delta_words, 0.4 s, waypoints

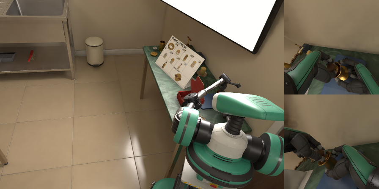R 726 1103 1214, -44 20 87, 89 0 45, 42, tips 15 20 124, 24 76 126, 6 77 126, -10 40 66, -22 39 60. L 725 1058 1219, 1 100 1, -47 2 -88, 11, tips 16 -33 123, 23 -60 125, 6 -59 124, -11 -43 56, -22 -42 51. Base. Camera 1920, 7 68 73, 100 -10 0

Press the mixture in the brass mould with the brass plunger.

R left 1 down 1 ccw 1 close 18t501516497i499490498m500491498r500500497l501500497 L left 1 down 10 away 1 tipnear 1 tipleft 1 close 11t503479492i498511496m500506497r501501501l500500500 B501500500
